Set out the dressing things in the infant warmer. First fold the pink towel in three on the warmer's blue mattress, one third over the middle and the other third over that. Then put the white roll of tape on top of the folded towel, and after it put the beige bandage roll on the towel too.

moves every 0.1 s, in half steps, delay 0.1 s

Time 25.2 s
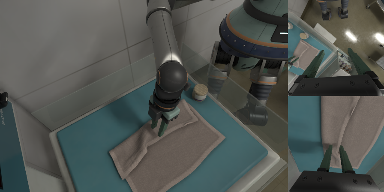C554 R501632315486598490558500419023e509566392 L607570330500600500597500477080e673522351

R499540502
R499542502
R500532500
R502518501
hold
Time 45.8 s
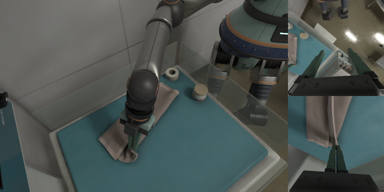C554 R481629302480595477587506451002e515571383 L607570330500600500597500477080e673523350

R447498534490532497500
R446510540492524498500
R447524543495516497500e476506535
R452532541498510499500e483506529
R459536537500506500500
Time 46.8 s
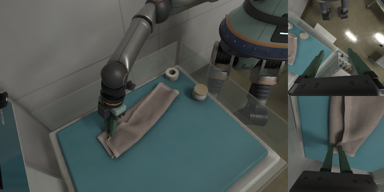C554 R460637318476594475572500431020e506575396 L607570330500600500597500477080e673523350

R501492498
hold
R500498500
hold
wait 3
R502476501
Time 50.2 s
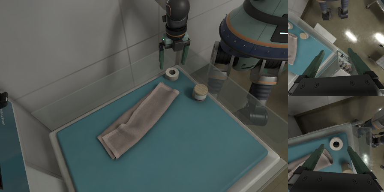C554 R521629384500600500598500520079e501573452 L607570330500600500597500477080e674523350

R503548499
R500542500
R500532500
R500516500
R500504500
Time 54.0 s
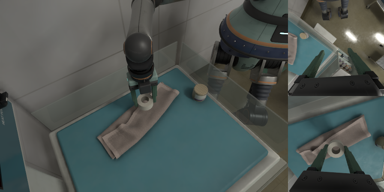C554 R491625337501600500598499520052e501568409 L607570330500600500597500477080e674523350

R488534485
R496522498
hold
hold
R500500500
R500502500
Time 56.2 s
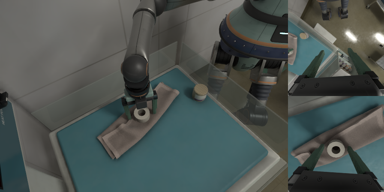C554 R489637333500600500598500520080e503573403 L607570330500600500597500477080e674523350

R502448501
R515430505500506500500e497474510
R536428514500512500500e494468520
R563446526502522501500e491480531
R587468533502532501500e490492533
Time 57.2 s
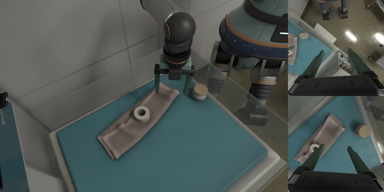C554 R517617344499600500599501485080e500566412 L607570330501600500597500477080e673523350

R599484535499536497500
R588492534501532498500e504488488
R576502527501526498500e505488485
R547516517501516498500
R521524506501508498500
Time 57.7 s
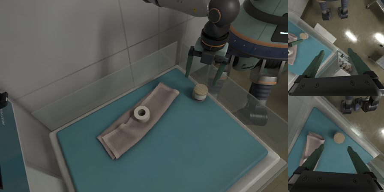C554 R542614353499600500590500456080e501564410 L607570330500600500597500477080e674523350

R505518503
R502508501
hold
hold
R499524502
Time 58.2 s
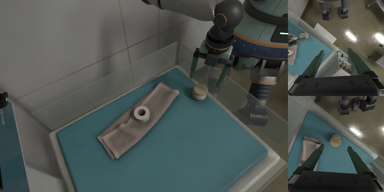C554 R545618354500600500588500453080e501565410 L607570330500600500597500477080e674523350

R499548506
R499556506
R500554504
R501552503
R500550500
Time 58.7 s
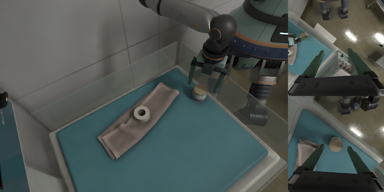C554 R545629355500600500588500453080e501569410 L607570330500600500597500477080e673523350

R500544500
R500536500
R500518500
R500504500
hold
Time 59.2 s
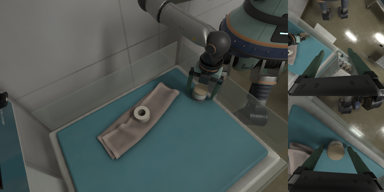C554 R545639355500600500588500453080e501572410 L607570330500600500597500477080e673523350

R500500500
R500500500500500500495
hold
R500500500500500500495
hold
R500500500500500500495
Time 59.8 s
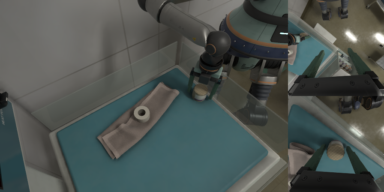C554 R545639355500600500588500453071e501572410 L607570330500600500597500477080e674523350

hold
R500500500500500500495
hold
R500500500500500500495
hold
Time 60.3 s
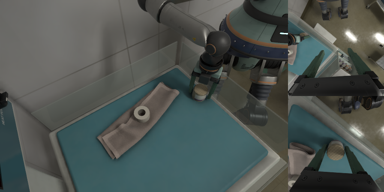C554 R545639355500600500588500453061e501572410 L607570330500600500597500477080e674523350

R500500500500500500495
hold
R500500500500500500495
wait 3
R500476500
R498448499
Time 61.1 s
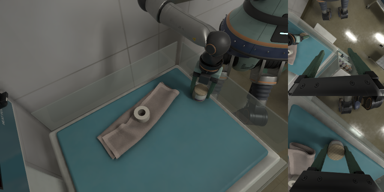C554 R545639355500600500588500453051e501572410 L607570330500600500597500477080e674523350

R490424497e498474508
R477416497e499468511
R445438492
R416470489
R398490489
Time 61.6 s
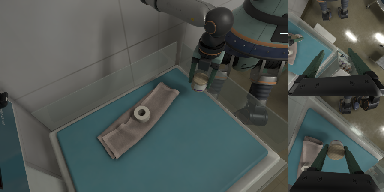C554 R539622354500600500588500453051e500567414 L607570330500600500597500477080e674523350

R395496487
R395500487
R399504487
R412520489
R432534492
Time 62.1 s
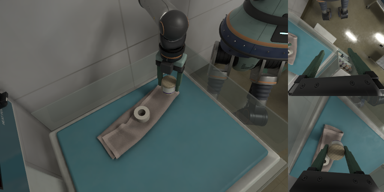C554 R511620351501600500588499453051e499568420 L607570330500600500597500477080e674523350

R462538496
R487532498
R498520499
hold
hold
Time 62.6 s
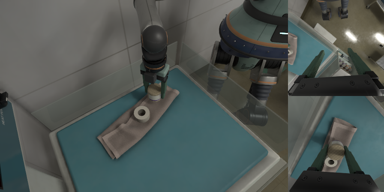C554 R501628350500600500588500453051e499570421 L607570330500600500597500477080e674523350

hold
R502508501
R500518500
R499522502
R499520502
R499518502
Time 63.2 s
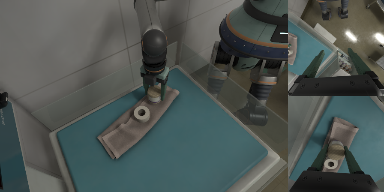C554 R501632350500600500588500453051e499571421 L607570330500600500597500477080e674523350

R500514500500500500517
R500508500
hold
hold
R500500500500500500512
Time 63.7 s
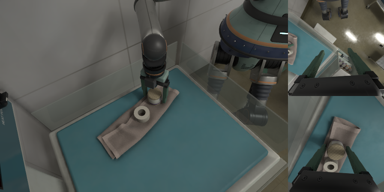C554 R501635350500600500588500453068e499572421 L607570330500600500597500477080e674523350

hold
R500498500
hold
hold
hold
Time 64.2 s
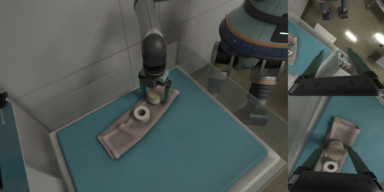C554 R501635350500600500588500453080e499572421 L607570330500600500597500477080e674523350

R500474500e501486498 Le502500501
R500444500
R503416499
R506404505
R521408524
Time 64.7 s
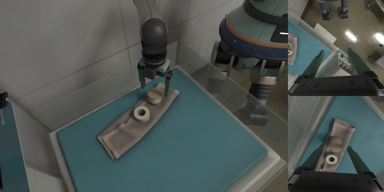C554 R501621350500600499588500453080e499569421 L607570330500600500597500477080e674523350

R538422544
R548434556
R546448555
R536464543
R526478529
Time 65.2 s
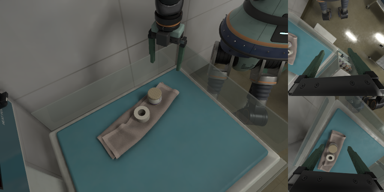C554 R512602362499600499588500453080e498566428 L607570330500600500597500477080e673523350

R513490514
hold
hold
hold
hold
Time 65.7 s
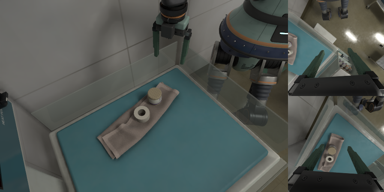C554 R514600365500600500588500453080e498566430 L607570330500600500597500477080e673523350

hold
hold
hold
hold
hold
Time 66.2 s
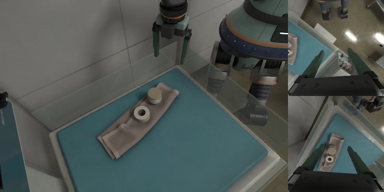C554 R514600365500600500588500453080e498566429 L607570330500600500597500477080e673523350

hold
hold
hold
hold
hold
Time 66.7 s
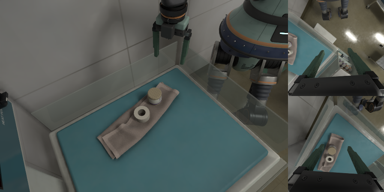C554 R514600365500600500588500453080e498566429 L607570330500600500597500477080e674523350

done
